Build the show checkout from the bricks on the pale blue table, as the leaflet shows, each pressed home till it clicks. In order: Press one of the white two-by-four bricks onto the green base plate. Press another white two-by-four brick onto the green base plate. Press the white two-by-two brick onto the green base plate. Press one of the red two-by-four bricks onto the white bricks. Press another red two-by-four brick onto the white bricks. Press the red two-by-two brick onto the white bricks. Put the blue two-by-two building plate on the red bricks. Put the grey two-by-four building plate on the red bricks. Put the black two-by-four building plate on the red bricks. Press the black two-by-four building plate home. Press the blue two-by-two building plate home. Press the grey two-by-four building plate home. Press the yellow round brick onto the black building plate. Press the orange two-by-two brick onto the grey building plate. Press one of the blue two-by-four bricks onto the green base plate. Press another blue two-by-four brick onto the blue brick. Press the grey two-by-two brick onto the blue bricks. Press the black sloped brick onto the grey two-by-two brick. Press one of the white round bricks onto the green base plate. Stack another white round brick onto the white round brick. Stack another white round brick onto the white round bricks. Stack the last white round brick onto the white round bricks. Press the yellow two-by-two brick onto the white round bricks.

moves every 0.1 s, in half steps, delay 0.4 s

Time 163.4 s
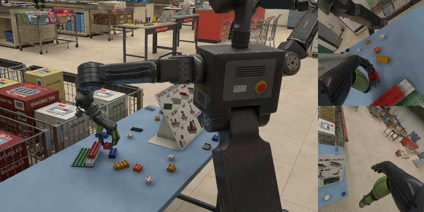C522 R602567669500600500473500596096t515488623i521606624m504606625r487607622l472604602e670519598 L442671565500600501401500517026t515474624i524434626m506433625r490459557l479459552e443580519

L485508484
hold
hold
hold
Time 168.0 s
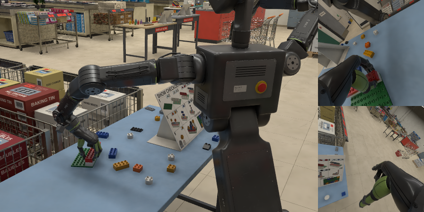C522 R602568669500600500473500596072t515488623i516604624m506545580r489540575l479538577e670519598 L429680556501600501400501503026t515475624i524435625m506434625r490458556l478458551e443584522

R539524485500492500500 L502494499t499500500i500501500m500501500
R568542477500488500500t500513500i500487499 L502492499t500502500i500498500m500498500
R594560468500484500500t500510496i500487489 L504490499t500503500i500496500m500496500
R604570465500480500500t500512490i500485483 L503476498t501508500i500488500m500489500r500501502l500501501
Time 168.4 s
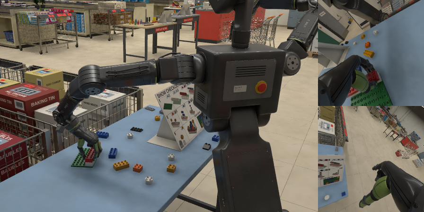C522 R603568669500600500472500596068t515490624i515602625m506544575r490540567l478539560e671520598 L429680556501600501400501503026t515475624i524434625m506434625r490458556l478458551e443583521

R606574464500478500500t501512483i501489485 L503452498500496500500t501508500r501503503l501503503
R593570466500480500500t501510486i501497493 L507448492500486500500t500505500i500493500m500494500r500501506l501502505
R576564471500484500500t500504492i500498498 L509462483500474500500t500501500i500499500r500500504
R563558477499486498500t499499501i500498500e521688501 L511474479500464500500r500501503l500500502e505488471
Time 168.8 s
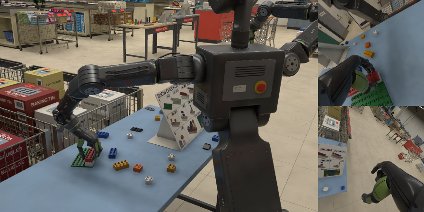C522 R623582662500600500459500591037t516510618i516579611m506544575r490540567l478539560e689537592 L429677555500600501400500503041t515482624i524426626m506426625r490459557l478459551e443582520

R558568478498484497500t500501500i500499500e494692499 L515478473500456500500t500499500r500500502l500500502e515480435
R564588478498482497500t500502499e478678479 L521480468501450502500r500500502
R554606481499482498500 L528482461500446500500r500500502
R528616491499482498500 L526480455500442500500r500500502l501500502
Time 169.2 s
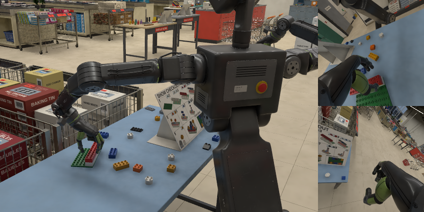C522 R637594657498600501449499586029t516516607i516576607m506544575r490540567l478539560e701576589 L431670553500600500401500486048t515485624i524423626m506422625r490460562l479461556e444577510

R497622502500480497500 L526482455500442500500r500500502
R470618513500480497500 L527484456500442500500l500500502
R450614521499480498500 L525492460500442500500l500500501
R436610525500480500500 L521506468500444500500
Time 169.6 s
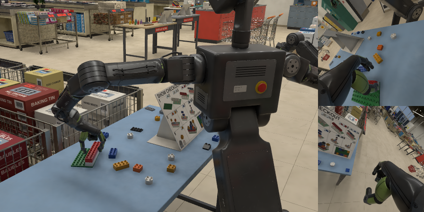C522 R646619654499600500436499577027t516518606i516576608m506544575r490540567l478539560e695608582 L436665544499600500417499444047t515484624i524423626m506422625r490460565l479461558e451572493

R428606528500480500500 L514512479500456500500
R425604530500480500500e453548534 L505508491500478500500
R423602532501480502500e440558534
R420600531501480502500e433558534 L500500503500500500500
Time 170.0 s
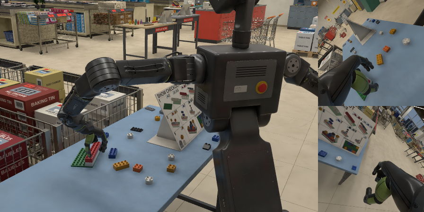C522 R636641657500600500427500568027t516518606i516576608m506544575r490540567l478539560e691616582 L440665537499600499444499417047t515484624i524423626m506422625r490460566l479461559e461567478

R422594530503482500500
R428588528503482500500
R444580523500486500500
R473566514
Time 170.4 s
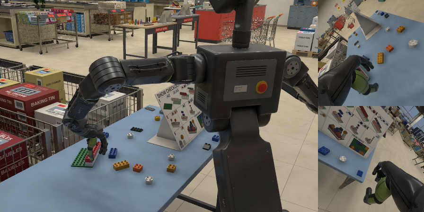C522 R620663663500600499417500556027t516518606i516576608m506544575r490540567l478539560e679627589 L441666536499600499452499412047t515484624i524423626m506422625r490460566l479461559e463566477

R494546505
R503522500 L502496499
R503506500
hold
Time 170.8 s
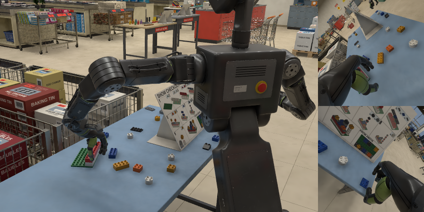C522 R607681668500600499412501547027t516518606i516576608m506544575r490540567l478539560e667634595 L441666536499600499452499412047t515484624i524423626m506422625r490460566l479461559e463566477

hold
hold
R503498500
R504496502 L501498502
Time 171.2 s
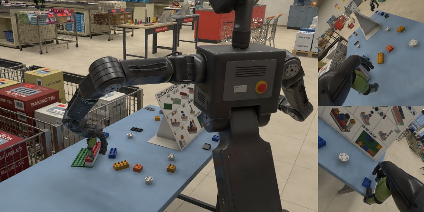C522 R607684668500600500412500547027t516518606i516576608m506544575r490540567l478539560e666635594 L441666536499600499452499412047t515484624i524423626m506422625r490460566l479461559e463566476

hold
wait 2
R501502504501500502500
R501506507
R499516506
